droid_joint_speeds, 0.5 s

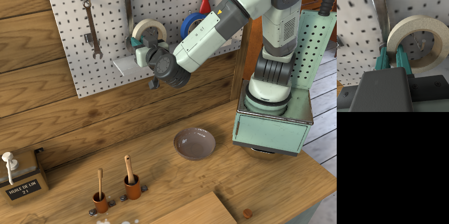R joints 10 25 -40 116 -78 75 135, 148 -464 490, -70 -71 -5, -71 71 0, 18. Camera 895 -133 890, -72 -23 -65, -29 96 -2

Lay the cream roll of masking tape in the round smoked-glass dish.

[-0.21, -0.07, 0.07, -0.09, 0.15, 0.27, -0.14, 1.00]
